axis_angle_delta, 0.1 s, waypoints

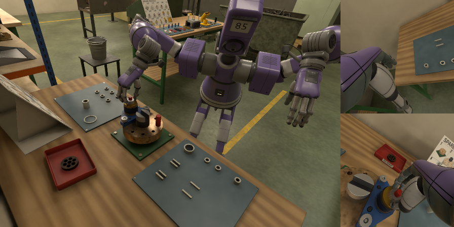R 511 -332 147, 0 1 -100, 87 -49 0, 24, tips 13 27 124, 24 66 125, 6 66 125, -10 41 59. L 487 240 256, 0 0 -100, -100 0 0, 96, tips 15 12 123, 21 -106 124, 4 -106 125, -13 -107 122. Base. Camera 1113 24 604, -77 -23 -60, -34 94 8

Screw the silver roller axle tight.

right position: 0.1 0.0 0.1; rotation: -0.02 0.01 -1.00 23.3; gripper: 1.1; thumb: 0.0 0.0 0.0; index: 0.0 0.1 0.0; middle: 0.0 -0.1 0.0; ring: 0.0 0.0 0.1
left position: 0.0 0.0 0.0
base: -0.1 0.0 0.0
